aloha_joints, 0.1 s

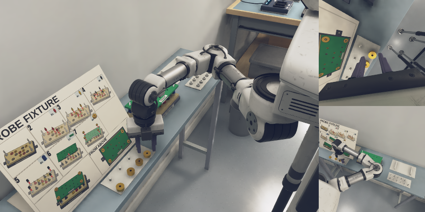R joints 49 89 -83 133 -86 96 -46, 575 101 42, 0 0 -100, -77 -64 0, 38. Torso joints 635. Base. Camera 209 619 710, 41 -68 -61, -86 -51 -1
[0.863, 1.552, -1.456, 2.322, -1.507, 1.669, -0.803, 0.34, 0.635, 0.000, 0.000, 0.000]

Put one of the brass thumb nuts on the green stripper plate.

[0.864, 1.550, -1.462, 2.322, -1.512, 1.666, -0.802, 0.34, 0.635, 0.000, 0.000, 0.000]
